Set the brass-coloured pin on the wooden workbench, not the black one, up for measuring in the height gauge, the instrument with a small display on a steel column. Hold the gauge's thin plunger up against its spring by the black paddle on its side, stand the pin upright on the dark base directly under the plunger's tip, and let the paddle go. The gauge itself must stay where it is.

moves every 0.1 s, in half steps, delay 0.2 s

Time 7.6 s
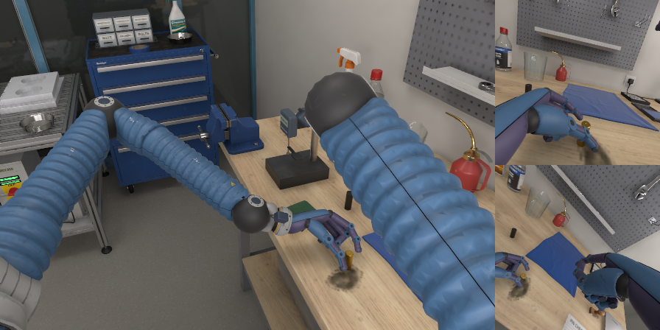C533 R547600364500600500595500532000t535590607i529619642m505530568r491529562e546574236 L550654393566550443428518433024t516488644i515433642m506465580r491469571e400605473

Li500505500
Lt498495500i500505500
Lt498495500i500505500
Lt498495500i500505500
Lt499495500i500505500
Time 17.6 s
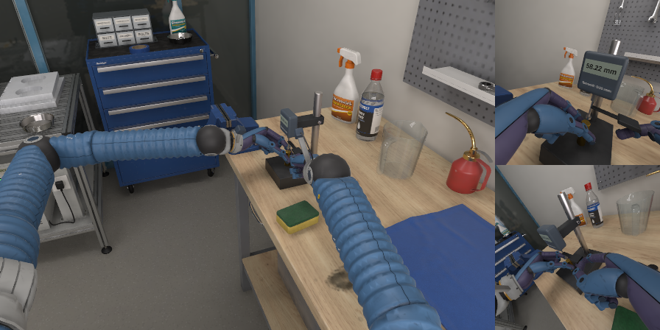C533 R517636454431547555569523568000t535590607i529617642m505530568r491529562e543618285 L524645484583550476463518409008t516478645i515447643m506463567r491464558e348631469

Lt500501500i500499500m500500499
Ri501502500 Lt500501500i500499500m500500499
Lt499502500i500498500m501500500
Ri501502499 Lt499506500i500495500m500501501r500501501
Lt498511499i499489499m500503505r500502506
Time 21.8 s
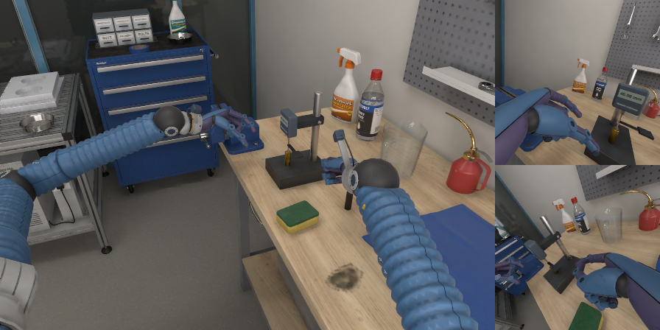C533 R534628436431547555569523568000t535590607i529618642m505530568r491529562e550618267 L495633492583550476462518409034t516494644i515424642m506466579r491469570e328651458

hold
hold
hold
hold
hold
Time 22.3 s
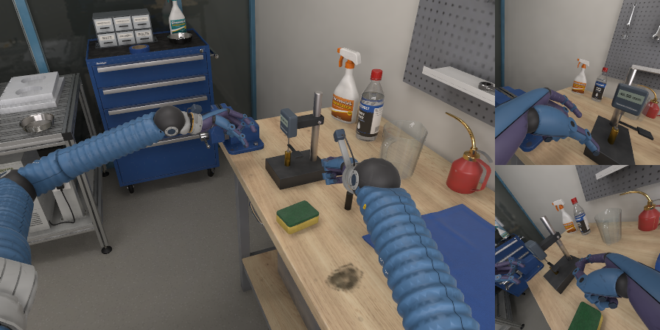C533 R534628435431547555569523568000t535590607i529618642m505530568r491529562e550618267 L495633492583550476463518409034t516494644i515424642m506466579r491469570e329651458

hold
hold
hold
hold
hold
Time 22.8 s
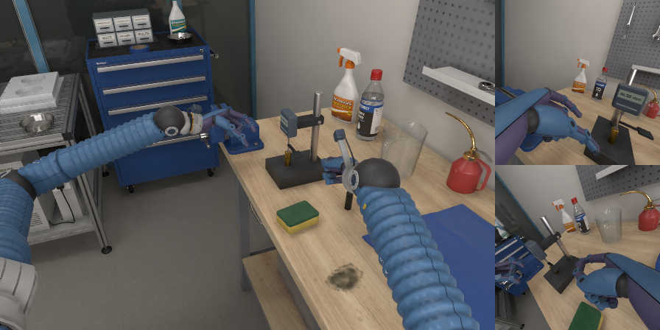C533 R534628435431547555569523568000t535590607i529618642m505530568r491529562e550618267 L495633492583550476463518409034t516494644i515424642m506466579r491469570e329651458

done
